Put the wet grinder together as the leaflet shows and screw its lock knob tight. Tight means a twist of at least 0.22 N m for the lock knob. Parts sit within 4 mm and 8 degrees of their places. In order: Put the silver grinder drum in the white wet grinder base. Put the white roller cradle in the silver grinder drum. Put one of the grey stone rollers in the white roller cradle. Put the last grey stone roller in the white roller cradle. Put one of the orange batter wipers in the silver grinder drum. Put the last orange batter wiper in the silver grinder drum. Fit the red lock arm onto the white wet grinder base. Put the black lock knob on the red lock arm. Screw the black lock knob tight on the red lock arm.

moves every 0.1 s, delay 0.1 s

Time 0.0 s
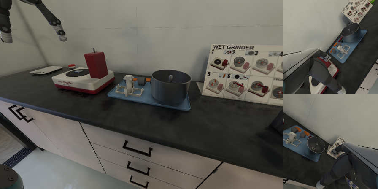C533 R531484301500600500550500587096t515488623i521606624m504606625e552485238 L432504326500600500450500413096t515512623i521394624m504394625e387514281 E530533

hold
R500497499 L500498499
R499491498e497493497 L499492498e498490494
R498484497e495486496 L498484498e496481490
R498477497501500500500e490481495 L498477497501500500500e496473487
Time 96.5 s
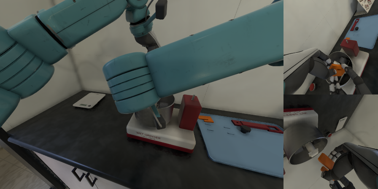C530 R512537332562517577424537553048t515515625i522577625m505578625e568497281 L513529336493599485439484422002t516460624i521443625m504443625e447511290 E500529

hold
Rt500503500i500499500m500499500
R499500499t500499500i500499500m500499500
R498499498i500501500m500501500
R498499498t500498500i500502500m500502500
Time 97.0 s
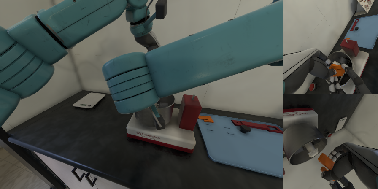C530 R511537332562517577424537553049t515514625i522577625m505578625e568497281 L513529335493599485439484422002t515460624i519443625m505443625e447511290 E500529

Rt500497500i500503500m500503500
R498500498t500496500i500503500m500504500 Li501518492
R494499493t500494500i500507500m500506500
R490497487499500501500 L498500500501501500500
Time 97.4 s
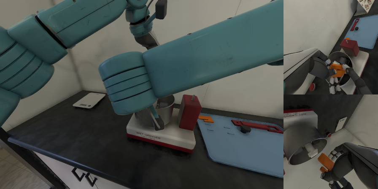C530 R511536331562517577424537553055t515511625i522581625m505581625e567497281 L513529335493599485439484422002t516460624i520443625m505443625e447511290 E500529

R492494483495501505500m500504500 L489500504503506500500
R498492484489502510500 L479500509505511501500
R510493493485504514500 L469499514507517502500
R520495502482505516500i499500500 L461499517509521502500
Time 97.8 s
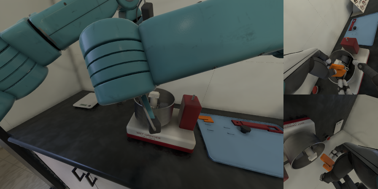C530 R509534324561531573421535551064t515507625i522586625m505586625e567496280 L507529338490599492431487429002t516460624i522444625m505443625e443512291 E500529

R524495506481505517500e538510501 L456499520510523502500
R524494506482504518500e537511500 L455500520510524502500
R524493505482504518500 L454499518511524501500
R525495505482505518500 L454499516511524500500
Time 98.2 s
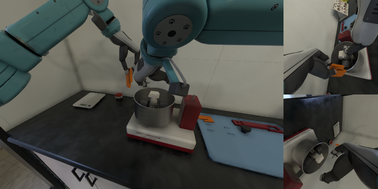C530 R518533326553563556417527548064t515507625i521586625m505586625e582500281 L488528347488599510411494455002t516460624i522444625m505443625e430517292 E500529

R525497507483505518500 L455500516510523500500
R525497508483505519500 L459500516509522500500e484506497
R526496507483505519500 L467501514508519500500
R526496505484505519500 L474501510507515500500
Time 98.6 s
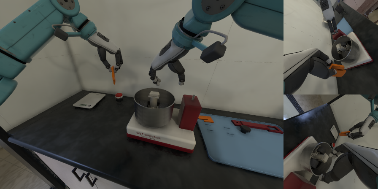C530 R528533328535588533414516548064t515507625i521586625m505586625e596508281 L470529354495596528401499486002t516461624i522444625m505443625e420522291 E500529

R526498505484505519500 L482502506505510500500
R524498506485504518500 L489501504503506500500
R520498505487504516500 L495500502
R516499504490503513500
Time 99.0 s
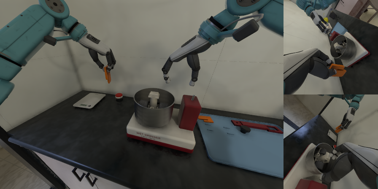C530 R538532329511599510414504551064t515507625i521586625m505586625e606516280 L463529357500594534400500499002t516461624i522444625m505443625e418524291 E500529

R510500503493502508500
R506500502496501505500
R503500500498501502500
hold
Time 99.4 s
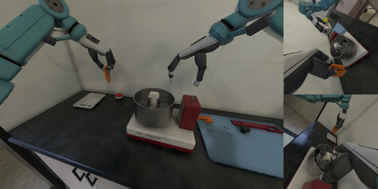C530 R541532330499600500415499553064t515507625i521586625m505586625e610520280 L463529357500594534400500499002t516461624i522444625m505443625e418524291 E500529

hold
hold
B500498495
B499493482
B498487464
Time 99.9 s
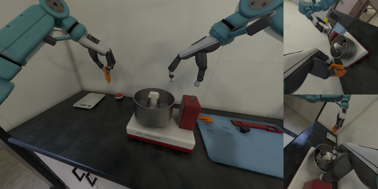C530 R542532330500600500416500554064t515507625i521586625m505586625e611520280 L463529357500594534400500499002t516461624i522444625m505443625e418524291 E500529

B498481449
B497478441
B497478441
B497481448
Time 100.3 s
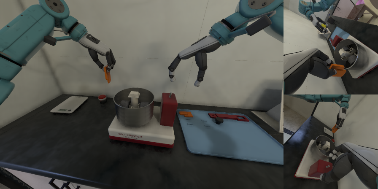C530 R542532330500600500416500554064t515507625i521586625m505586625e610520279 L463529357500594534400500499002t516461624i522444625m505443625e418524291 E500529

B498486461
B499492479
hold
hold
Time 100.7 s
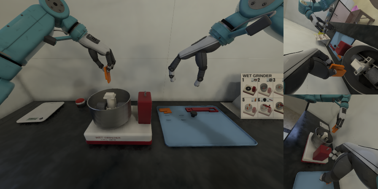C530 R541532330499600500416499554064t515507625i521586625m505586625e610521280 L463529357499594534400499499002t516461624i522444625m505443625e417524291 E500529

hold
hold
hold
hold
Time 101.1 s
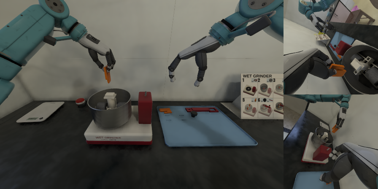C530 R542532330500600500416500554064t515507625i521586625m505586625e610520280 L463529357500594534400500499002t516461624i522444625m505443625e418524291 E500529

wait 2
L500501501
L500508507
L500517514
L500522518499501499500
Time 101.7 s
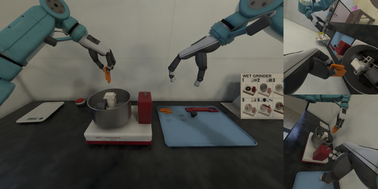C530 R542532330500600500416500554064t515507625i521586625m505586625e610520280 L463530358500594534400500499002t516461624i522444625m505443625e418524291 E500529

L500522517
L500516511
L499510506500500500500
L500505503
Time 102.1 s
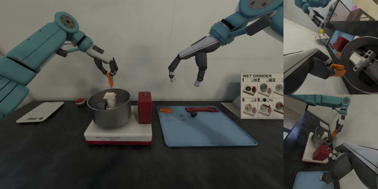C530 R542532330500600500416500554064t515507625i521586625m505586625e610520279 L463539365501594533400501500002t516461624i522444625m505443625e422528293 E500529

hold
L500500500
hold
hold
hold
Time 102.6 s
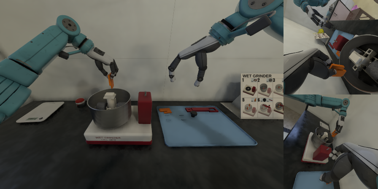C530 R542532330500600500416500554064t515507625i521586625m505586625e610520280 L463540365501594533400501500002t516461624i522444625m505443625e422528294 E500529

L501515500
L502529500
L501534500
L501529501
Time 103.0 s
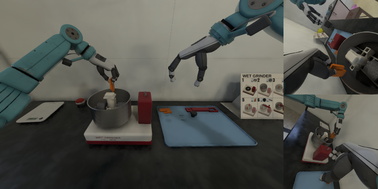C530 R542532330500600500416500554064t515507625i521586625m505586625e610520280 L464548366501594533400501500002t516461624i522444625m505443625e419533294 E500529

L501523500
L500518500
L499512500e494505498
L499507500
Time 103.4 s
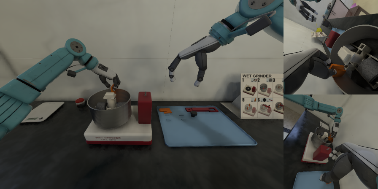C530 R542532330500600500416500554064t515507625i521586625m505586625e610520280 L464558366501594533400501500002t516461624i522444625m505443625e415540294 E500529

hold
L500501500
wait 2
L501501499500501500500
L502501499
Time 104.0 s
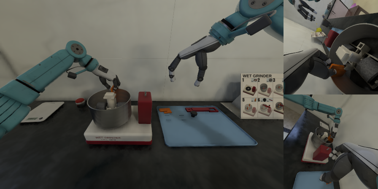C530 R542532330500600500416500554064t515507625i521586625m505586625e610520280 L464559366501594533400501500002t516461624i522444625m505443625e414540293 E500529

hold
hold
hold
L500502500
L500504500
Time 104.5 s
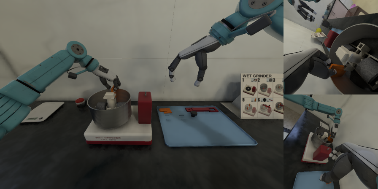C530 R542532330500600500416500554064t515507625i521586625m505586625e610520280 L464559365501594533400501501002t516461624i522444625m505443625e414541293 E500529

L500505500
L500505500
L500506500
L500506500
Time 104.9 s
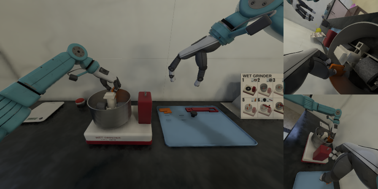C530 R542532330500600500416500554064t515507625i521586625m505586625e610520280 L464561365501594533400501501002t516461624i522444625m505443625e414542293 E500529

L500506500t504475489
L500506500
L500506500
L500506500
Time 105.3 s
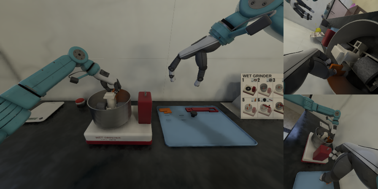C530 R542532330500600500416500554064t515507625i521586625m505586625e610520280 L464564365501594533400501501002t516461624i522444625m505443625e413543293 E500529

L500505501
L500506501
L501506500
L500506500
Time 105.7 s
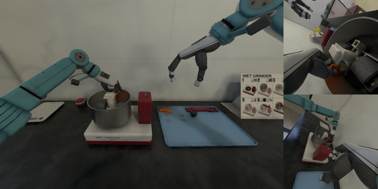C530 R542532330500600500416500554064t515507625i521586625m505586625e610520280 L464566365501594533400501501002t516461624i522444625m505443625e413545293 E500529

L500504501
L500502501
hold
hold
Rt500502500i500497500m500497500 Lt502482493i498513495m500507497
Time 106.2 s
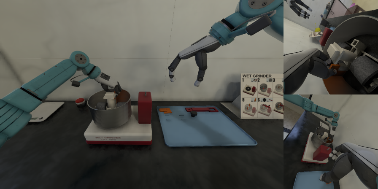C530 R542532330500600500416500554064t515507625i521586625m505586625e610520280 L464567365501594533400501501002t516461624i522444625m505443625e412546293 E500529

Rt500503500i500496500m500496500 Lt501495498i499504499m500502499
Rt500504500 L499501500t500501500i500499500m500499500
L499500500t500501500i501499500m500498500
Ri500498500 Lt500501500i501498500m500498500
R500501501i501500500 L499498500t500502500i500498500m500498500
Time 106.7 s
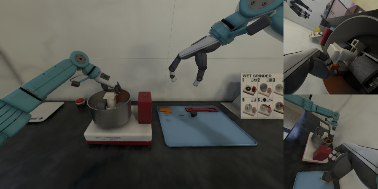C530 R542532330500600500416500554057t515510625i521582625m505582625e610520280 L464567365501594533400501501006t516463624i522442626m505441625e412546293 E500529

R500506505500502500500t500501500i500498500 L500490500t500507500i500494500m500494500
R501513511500505500500t500503500i500497500m500498500 L500481499499500500500t500511500i499490500m500492500
R503524521500510500500t500501500i500501500m499500500 L501469495498497500500t500509500i499493500
R505535530500514500500 L502460488496493500500t499505500
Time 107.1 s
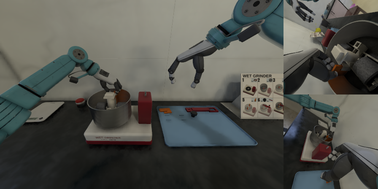C530 R542536333500600500418500558054t515512625i521580625m505582625e610522280 L464562365501595532400501500021t516470624i522434626m505435625e413544293 E500529

R505544536500516500500i500502500m500501500 L504458477493487499500e494475495
R504549539500517500500 L505460467489482499500e488477490
R503550541501518500500 L504465459488479497500m499500500e483482488
R504549542501519500500 L503471456488479496500e481486487
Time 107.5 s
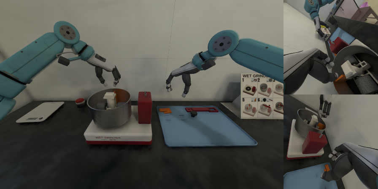C530 R544555349500600499435500576055t515512625i521582625m504582625e610528283 L466544353497598521402501479026t515474624i521433626m505433625e411534291 E500529

R503549541501519500500 L502476459489481496500e483488487
R503551541501519500500 L502482464490483497500e487490489
R501550542501519500500 L502486471492487497500
R500550542501518500500 L501490477493490498500
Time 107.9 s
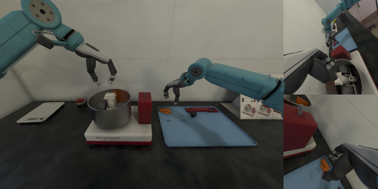C530 R545577367499600499458500591055t515512625i521582625m504582625e604536289 L467536336498600506411501454026t515474624i521433626m504433625e404530286 E500529

R499546539501517500500 L500493484495493498500
R500540533501515499500 L500495490497496499500
R500532526501512499500 L500497495
R499524521501510500500
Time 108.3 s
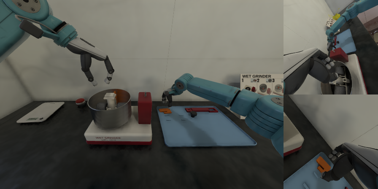C530 R545595382500600499480501598055t515512625i521582625m504582625e591544296 L467533330500600500416500446026t515474624i521433626m504433625e402528283 E500529

R499515515501507500500
R500509509501504500500 L500500500
R501504504
hold
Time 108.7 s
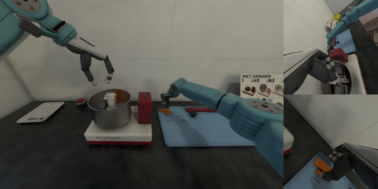C530 R545601387500600500489500599055t515512625i521582625m504582625e582549299 L467533330500600500416500446026t515474624i521433626m504433625e402528283 E500529

hold
hold
R501508501
R502516502e498505501
R502519501e499506501
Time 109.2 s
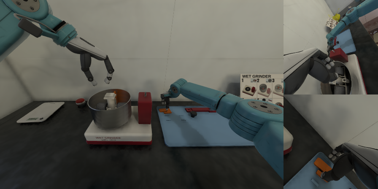C530 R545602388500600500489500599055t515512625i521582625m504582625e582550299 L467533330500600500416500446026t515474624i521433626m504433625e402528283 E500529

R501515500
R501511499
R500509500
R500508500
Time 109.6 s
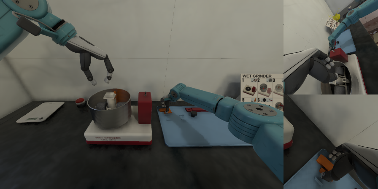C530 R546609388500600500489500599055t515512625i521582625m504582625e582552299 L467532330500600500416500446026t515474624i521433626m504433625e402527283 E500529

R499505501
hold
hold
R500501500
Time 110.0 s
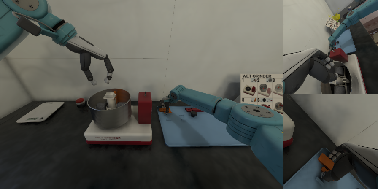C530 R546611388500600500489500599055t515512625i521582625m504581625e581553299 L467532330500600500416500446026t515474624i521433626m504433625e402527283 E500529

hold
Rt500503500i500497500m500498501
Rt500505500i500495500m500496501
R500501500500500500500i500495500m500495500
Rt500504500i500495500m500495500
Rt500500499i501500500m500498500
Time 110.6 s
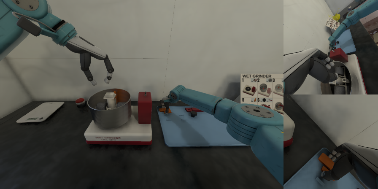C530 R546611388500600500489500599049t515514625i521578625m504578626e581553299 L467532330500600500416500446026t515474624i521433626m504433625e402527283 E500529

Rt500504500i500498500
Rt500505499m500499499
Rt500506500i499497500 Lt500503500i500498500m500497500
Lt500504500i500496500m500496500
Rm500498500
hold
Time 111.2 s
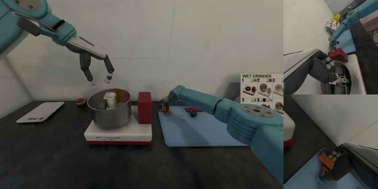C530 R546611388500600500489500599048t515515625i521577626m504578625e581553299 L467532330500600500416500446030t515476624i521431626m504430625e402527283 E500529

hold
hold
R500500500 L501500500499500499500
R499494499501499500500 L503498497497503496500
R497487496502498500500 L506496494494507492500
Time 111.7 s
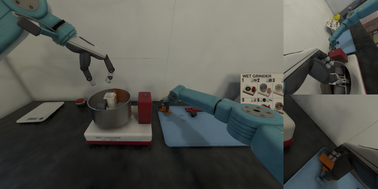C530 R545611388500600500489500599048t515515625i521577626m504578626e581553299 L467532329501600499416500446034t515478624i521429626m504429625e402527283 E500529

R495480484505493501500 L510493491491511488500
R493478470507488502500 L512492489489513486500
R492477458510484503500 L513492487488514486500
R490477449512480503500e554490472 L513493486487514486500e508509507
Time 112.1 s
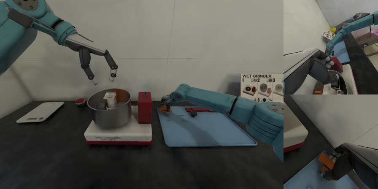C530 R543602379498600509476491597048t515515625i521578626m504578626e593549296 L472529325517597484409510460034t515478624i521429626m504429625e403531285 E500529

R488476443513478504500e550492469 L513493485486515485500
R486475442513477504500e543496468 L515492484485515485500
R484474443513476504500e536499468 L516492485484515486500
R483473442513476504500e531498469 L516493486483515487500
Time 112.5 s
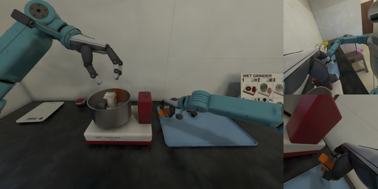C530 R537591356487596527449471581048t515515625i521578626m504578626e614546283 L479525317531586459406524477034t515478624i521429626m504429625e407535289 E500529

R482470444513476505500e526496471 L516495486483515487500
R480467447513476507500e521494474 L516495486483515487500
R478464451512476508500 L514494488485513489500
R477462454510476509500 L512496490487511492500
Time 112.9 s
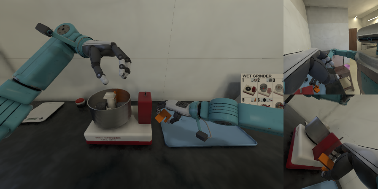C530 R529578333468587537429452551048t515515625i521577626m504578626e625545271 L486522310534566433408538491034t515478624i521429626m504429625e415542294 E500529

R478464463508478510500 L508496493491508494500e516513506
R481470472506482509500 L505498496495505496500
R484474479505485508500e501493498 L502500499497502498500
R483474480505486508500e500512503 L501500499498501499500
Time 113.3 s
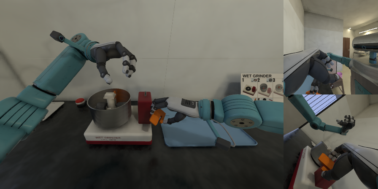C530 R520563319447578534425439523048t515515625i521577626m504578626e628538266 L489520307532556423411544495034t515478624i521429626m504429625e422547296 E500529

R481471476505483510500
R479466472505480512500
R477461470505478513500
R475458468506477514500
